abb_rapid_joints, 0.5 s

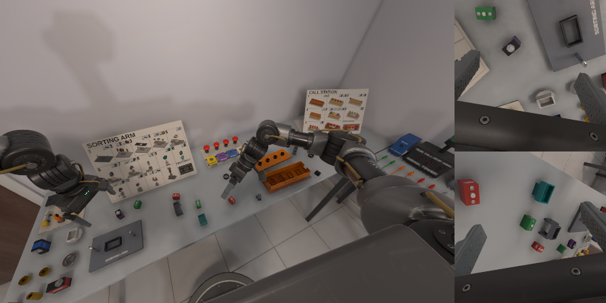R joints 65 38 -75 98 -69 15 101, 453 -129 881, -26 60 -76, -63 49 60, 110. L joints 107 42 -128 106 -62 5 -146, 501 341 920, 0 0 -100, -89 46 0, 110. Torso joints 757. Base. Camera 128 -24 1455, 67 -21 -71, -29 -96 0
T_ROB_R: MoveAbsJ [64.6,38.1,-75.3,97.6,-69.0,14.7,100.6], vmax, fine, tool0;
T_ROB_R: g_MoveTo 110.0;
T_ROB_L: MoveAbsJ [107.2,42.2,-127.5,106.2,-62.0,5.2,-146.4], vmax, fine, tool0;
T_ROB_L: g_MoveTo 110.0;
Set_torso [756.6];
Set_base [0.0,0.0,0.0];

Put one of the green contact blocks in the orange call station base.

T_ROB_R: MoveAbsJ [79.9,17.6,-92.4,93.8,-69.6,9.6,95.0], vmax, fine, tool0;
T_ROB_L: MoveAbsJ [107.1,42.2,-127.5,106.2,-62.0,5.2,-146.4], vmax, fine, tool0;
